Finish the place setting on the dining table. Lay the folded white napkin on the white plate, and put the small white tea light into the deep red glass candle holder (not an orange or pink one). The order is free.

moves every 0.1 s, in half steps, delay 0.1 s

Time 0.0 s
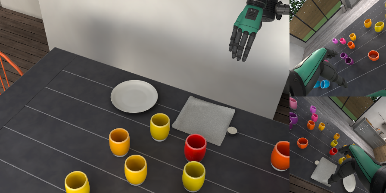C544 R588682499500600500455500411096t515488623i521606624m504606625r487607622l472604602e622691578 L672673441500600500545500589096t515512623i521394624m504394625r487393622l472396602e761637430

hold
R502514496500498500500t500506501i500494501m500494500r500494500l500496502
R501536492500496500500t500511501i500489501m500488500r500488500l500491504
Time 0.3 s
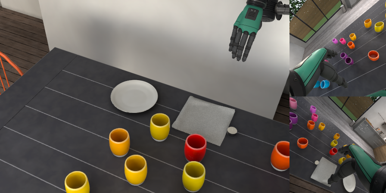C544 R588682499500600500455499411096t515488623i521605624m504606625r487606622l472604602e622691578 L672673441500600500545500589096t515512623i521394624m504394625r487393622l472396602e761637430

R500564485500494500500t500511501i500488501m500488500r500488500
R500586480500494500500t500512500i500488500m500488500r500488500
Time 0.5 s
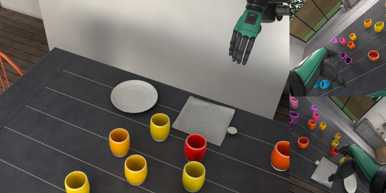C544 R588687498500600500457500410086t515496624i521597626m504598625r488598622l472598605e623693578 L672673441500600500545500589096t515512623i521394624m504394625r487393622l472396602e761637430

R500602478500492500500t500512500i500489500m500488500r500488500l501494503
R501608477500490500500t500507500i500498500m500498500r500495500l501494503
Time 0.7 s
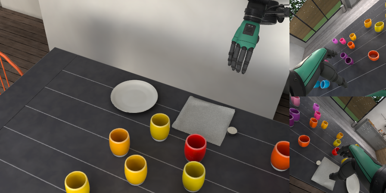C544 R588697496500600500459500409072t515503624i521589626m504591625r488591622l472595606e625697579 L672673441500600500545500589096t515512623i521394624m504394625r487393622l472396602e761637430

R502610475500490500500t501523499i500489500m500494500r500495500l501491502e526528515
R502610475500490500500t500503500i500497500m500497500e522520516
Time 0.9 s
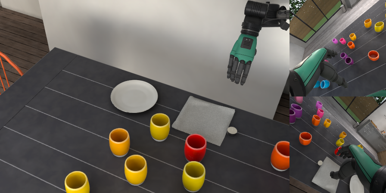C544 R588709493500600500463500407064t515508624i521587626m504588625r488586622l473591609e628701580 L672673441500600500545500589096t515512623i521394624m504394625r487393622l472396602e761637430

R501608477499490502500t501514498i500491499m500493499e520518510
R499610476499490502500t499492500i500502500m500499500e516518504
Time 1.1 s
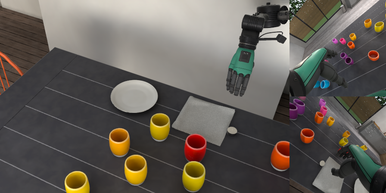C544 R588721490500600501466501406051t515517624i521581626m504584625r488584622l473586609e630703582 L672673441500600500545500589096t515512623i521394624m504394625r487393622l472396602e761637430

R499608476497490501500e511514500
R500610478500492500500i500504500
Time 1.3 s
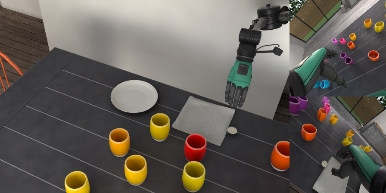C544 R588732488500600500470500405050t515517624i521581625m504583625r488584622l473586609e632705583 L672673441500600500545500589096t515512623i521394624m504394625r487393622l472396602e761637430

R501606483500494500500t500496500
R500600489
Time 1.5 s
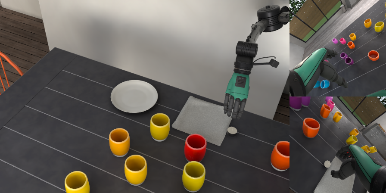C544 R588744485500600501473501404057t515511624i521583625m504583625r488584622l473586609e632706582 L672673441500600500545500589096t515512623i521394624m504394625r487393622l472396602e761637430

R500584494497498501500
R501562498
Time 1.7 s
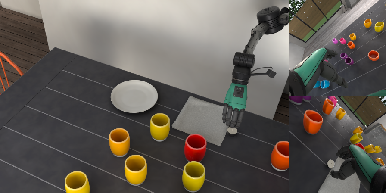C544 R588755484500600501474501404058t515511624i521583625m504584625r488584622l473586609e633708581 L672673441500600500545500589096t515512623i521394624m504394625r487393622l472396602e761637430

R500534500
R500514500
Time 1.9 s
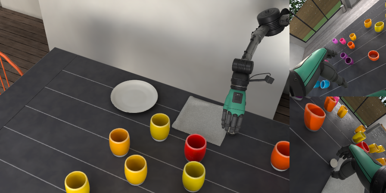C544 R588760484500600500474500403058t515511624i521583625m504584625r488584622l473586609e634709581 L672673441500600500545500589096t515512623i521394624m504394625r487393622l472396602e761637430

hold
hold
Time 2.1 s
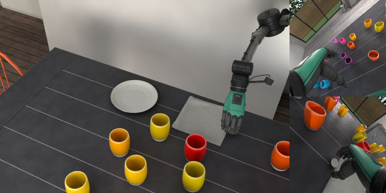C544 R588761484500600500474500403058t515511624i521583625m504584625r488584622l473586609e634710581 L672673441500600500545500589096t515512623i521394624m504394625r487393622l472396602e761637430

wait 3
R498502499
R497506497
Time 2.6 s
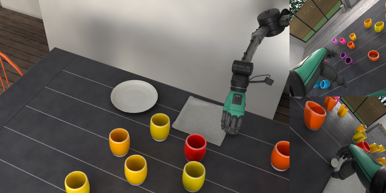C544 R588761484500600500474500403058t515511624i521583625m504584625r488584622l473586609e634710581 L672673441500600500545500589096t515512623i521394624m504394625r487393622l472396602e761637430

R498508495
R498510495
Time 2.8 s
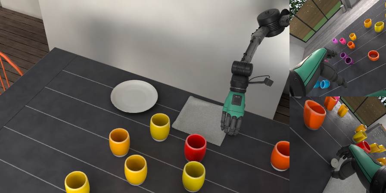C544 R588762484500600500474500403058t515511624i521583625m504584625r488584622l473586609e634710581 L672673441500600500545500589096t515512623i521394624m504394625r487393622l472396602e761637430

R498510495
R499508497
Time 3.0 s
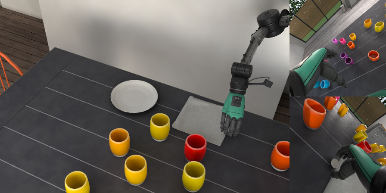C544 R587763483500600500474500403058t515511624i521583625m504584625r488584622l473586609e634710580 L672673441500600500545500589096t515512623i521394624m504394625r487393622l472396602e761637430

R501508498
R501508498
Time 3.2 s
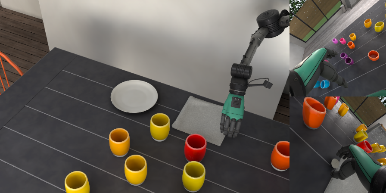C544 R587764483500600500474500403058t515511624i521583625m504584625r488584622l473586609e633710579 L672673441500600500545500589096t515512623i521394624m504394625r487393622l472396602e761637430

R500508500
R500510500
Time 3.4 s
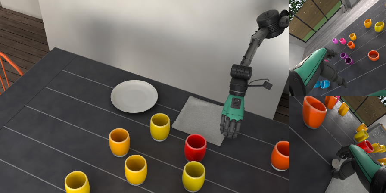C544 R587765482500600500474500403058t515511624i521583625m504584625r488584622l473586609e633711579 L672673441500600500545500589096t515512623i521394624m504394625r487393622l472396602e761637430

R500510500
R500508500
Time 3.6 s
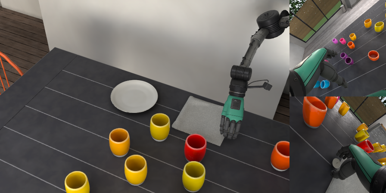C544 R587766482500600500474500403058t515511624i521583625m504584625r488584622l473586609e633711579 L672673441500600500545500589096t515512623i521394624m504394625r487393622l472396602e761637430

R500508500
R502508501
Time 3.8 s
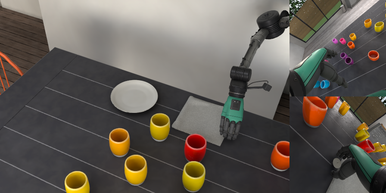C544 R587767483500600500474500403058t515511624i521583625m504584625r488584622l473586609e634711579 L672673441500600500545500589096t515512623i521394624m504394625r487393622l472396602e761637430

R502508501
R500508500
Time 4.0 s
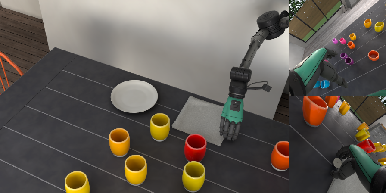C544 R588768483500600500474500403058t515511624i521583625m504584625r488584622l473586609e634711579 L672673441500600500545500589096t515512623i521394624m504394625r487393622l472396602e761637430

R500500500
hold
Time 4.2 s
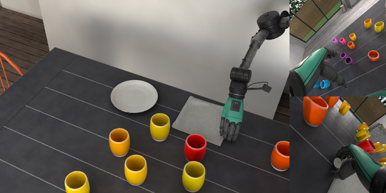C544 R587768482500600499474499403057t515510624i521583625m504583625r488584622l473586609e634712579 L672673441500600500545500589096t515512623i521394624m504394625r487393622l472396602e761637430

hold
hold
hold
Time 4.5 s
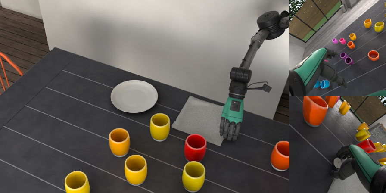C544 R588768482500600500474500403058t515510624i521583625m504583625r488584622l473586609e634712579 L672673441500600500545500589096t515512623i521394624m504394625r487393622l472396602e761637430

hold
R499496502t500502500i500498500m500499500r500498500l500497500
R499492502t500508500i500492500m500493500r500493500l500491500
Rt500512500i500488500m500488500r500488500l499487500
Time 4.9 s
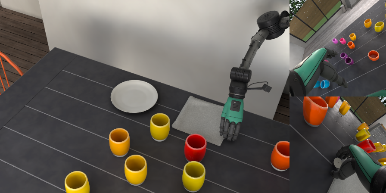C544 R587768483500600500474500403057t515511624i521583625m504583625r488583622l473585609e634712579 L672673441500600500545500589096t515512623i521394624m504394625r487393622l472396602e761637430

Rt500512500i500488500m500488500r500488500l500487500
Rt500510500i500493500m500489500r500493500l500494500
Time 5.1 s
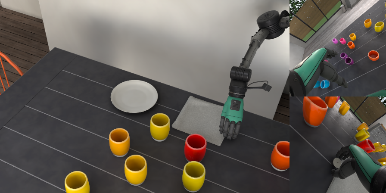C544 R587767483500600500474500403044t515517624i521576625m504577625r488577622l473577609e634711579 L672673441500600500545500589096t515512623i521394624m504394625r487393622l472396602e761637430

Rt500502500i500495500m500495500r500495500l500496500
Ri500499500m500500499r500495500l500497500
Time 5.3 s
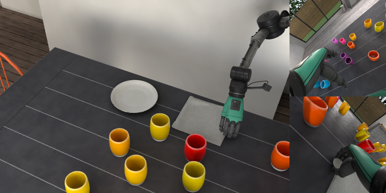C544 R587767483500600500474500403033t515522625i521570625m504571626r488571622l473571609e634711579 L672673441500600500545500589096t515512623i521394624m504394625r487393622l472396602e761637430

Rt501505498i500497499m500500499
Rt501511498i500496499m500499499
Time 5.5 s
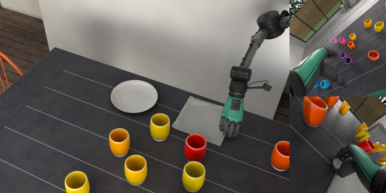C544 R587767483500600500474500403034t515521625i521569626m504570626r488568622l472569609e634711579 L672673441500600500545500589096t515512623i521394624m504394625r487393622l472396602e761637430

Rt501511498m500497499
Rt500511498i500494499m500496499r500498500l500498500
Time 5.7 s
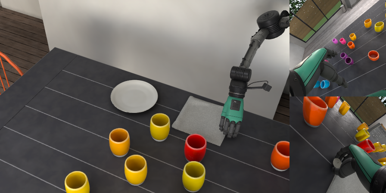C544 R587767483500600500474500403033t515523624i521570625m504571625r488566622l473568609e634711579 L672673441500600500545500589096t515512623i521394624m504394625r487393622l472396602e761637430

Ri499493499m500495499
R500494500
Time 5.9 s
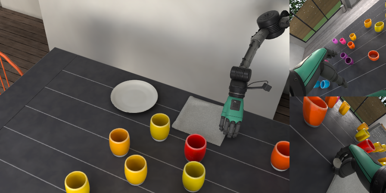C544 R587767483500600500474500403032t515524624i521570625m504571625r488565622l473567609e634711579 L672673441500600500545500589096t515512623i521394624m504394625r487393622l472396602e761637430

R499476497500506500500
R495452496500512500500
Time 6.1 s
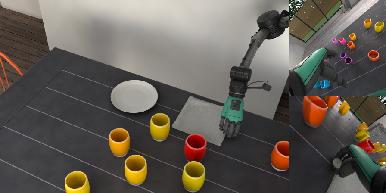C544 R587767483500600500474500403032t515524624i521570626m504571625r488564622l472566609e634711579 L672673441500600500545500589096t515512623i521394624m504394625r487393622l472396602e761637430

R483428489500518500500
R471412477500524500500
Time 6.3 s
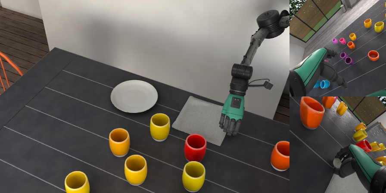C544 R587762482500600500470500405032t515523624i521569626m504571625r488564622l472566609e633710579 L672673441500600500545500589096t515512623i521394624m504394625r487393622l472396602e761637430

R459406468500528500500
R451408462500530500500
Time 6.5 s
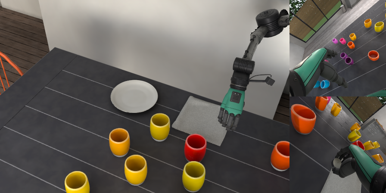C544 R584753480500600500462500408032t515523624i521569626m504571625r488564622l472566609e631708578 L672673441500600500545500589096t515512623i521394624m504394625r487393622l472396602e761637430

R439426453500530500500
R430448445500528500500e440434440
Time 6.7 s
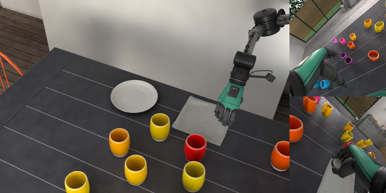C544 R579744476500600500452500412032t515523624i521569626m504571625r488564622l472566609e626705574 L672673441500600500545500589096t515512623i521394624m504394625r487393622l472396602e761637430

R426470449500526500500e456460434
R428486455499524502500e481516425
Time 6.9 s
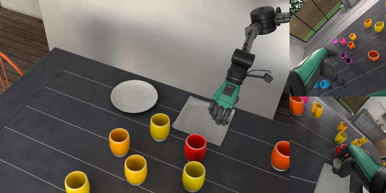C544 R572738470501600500443500418032t515523624i521569626m504571625r488564622l473566609e619698568 L672673441500600500545500589096t515512623i521394624m504394625r487393622l472396602e761637430

R434498451499520502500e494542411
R433506444499520502500e496536401
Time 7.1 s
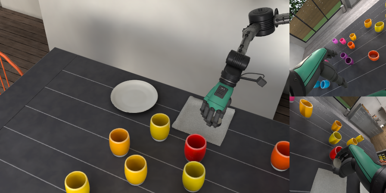C544 R564736466501600500436500423032t515523624i521569626m504571625r488564622l472566609e617698560 L672673441500600500545500589096t515512623i521394624m504394625r487393622l472396602e761637430

R433508444499518502500
R448514454499510502500
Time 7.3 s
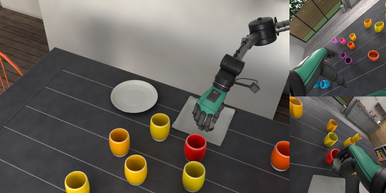C544 R556736460501600500430500428032t515523624i521569626m504571625r488564622l472566609e616702549 L672673441500600500545500589096t515512623i521394624m504394625r487393622l472396602e761637430

R467514469
R485510485501500503500
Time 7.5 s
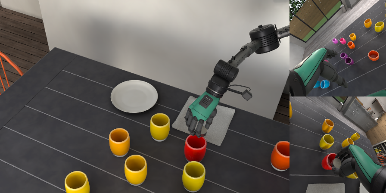C544 R550737455501600500427501432032t515523624i521569626m504571625r488564622l472566609e616703540 L672673441500600500545500589096t515512623i521394624m504394625r487393622l472396602e761637430

hold
hold
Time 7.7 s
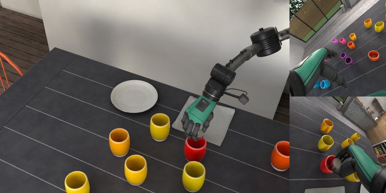C544 R548738453501600500427501432032t515523624i521569626m504571625r488564622l472566609e616703537 L672673441500600500545500589096t515512623i521394624m504394625r487393622l472396602e761637430

R503502499
hold
